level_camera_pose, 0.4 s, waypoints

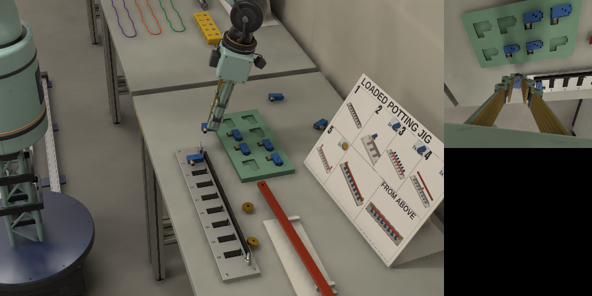R 2 1010 1470, -24 97 0, 2 0 -100, 20. Base. Camera 1957, 1 60 80, 100 -2 0
R500752618476597500502500400020 B500500500

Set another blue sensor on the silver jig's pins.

R495755593476597494523500403008
